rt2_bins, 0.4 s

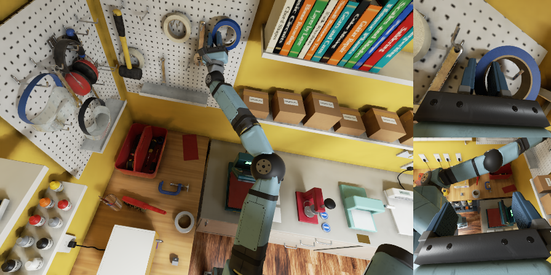R 334 -56 941, 12 87 -48, 98 -2 22, 94. L 912 478 858, 82 18 54, -5 -92 38, 23. Camera 148 460 1305, 54 -3 -84, 14 -98 12

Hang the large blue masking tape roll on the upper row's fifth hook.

0 128 128 128 128 128 128 0 135 127 112 128 128 128 254
